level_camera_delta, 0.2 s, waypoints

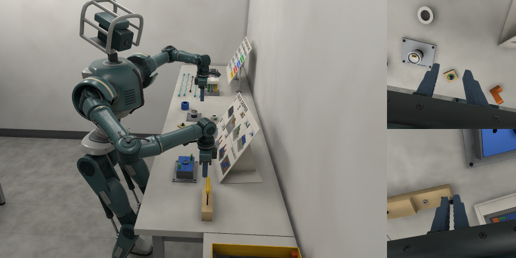R 59 765 1121, 0 100 0, 4 0 100, 8. L 60 673 1731, 0 100 0, -4 0 -100, 42. Base. Camera 851, 1 45 89, 100 -2 0

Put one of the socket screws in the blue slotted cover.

R478481551500501500492 L500500500 B500500500
